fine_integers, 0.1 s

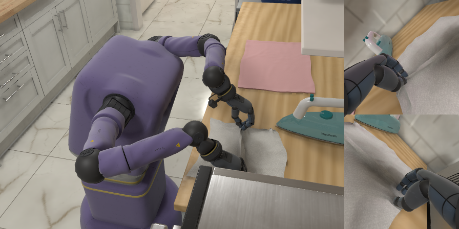R 575 -396 918, 1 1 -100, 100 6 1, 17, tips 17 24 105, 26 56 107, 7 56 107. L 579 -168 939, 1 0 -100, -100 -6 -1, 0, tips 18 -38 104, 26 -48 105, 7 -48 105. Camera 656 -1144 1730, -25 76 -61, 96 27 -6
57520,-39551,91821,21531,22801,214,1661,1703,2414,10545,2632,5635,10658,718,5635,10658,57854,-16755,93903,-22754,21523,-92,0,1767,-3843,10358,2632,-4820,10539,718,-4820,10538

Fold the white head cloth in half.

57557,-39581,91555,21531,22802,226,1819,1706,2283,10584,2632,5719,10702,718,5673,10616,57863,-16750,93891,-22756,21522,-94,20,2069,-6205,9049,2632,-3023,9511,718,-3979,10132
